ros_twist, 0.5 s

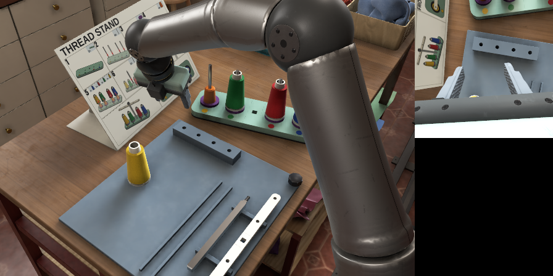R 605 -225 190, 11 -41 -91, -97 -25 0, 64. Base. Camera 103 335 762, 42 -60 -68, -81 -59 1

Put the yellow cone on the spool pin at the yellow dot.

twist: {linear: {x: 0.025, y: 0.208, z: -0.046}, angular: {x: -0.15, y: -0.04, z: 0.01}}
gripper: {position: 0.064}
cmd_vel: {linear: {x: 0.000, y: 0.000}, angular: {z: 0.000}}
